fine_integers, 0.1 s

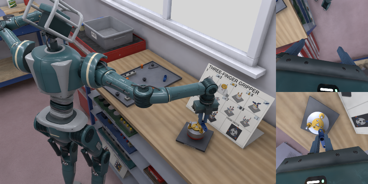R 81 -775 151, 0 0 -100, 51 -86 0, 17. L 331 248 288, 0 0 -100, -42 91 0, 110. Base. Camera -896 -809 1023, 75 29 -60, 36 -93 -1
8129,-77520,15077,30252,8348,19,1676,33100,24833,28837,-6781,30634,-20,11000,0,0,0

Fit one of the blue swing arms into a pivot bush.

8108,-77485,14919,30250,8333,22,0,33082,24849,28712,-6781,30639,-17,11000,5,-5,3
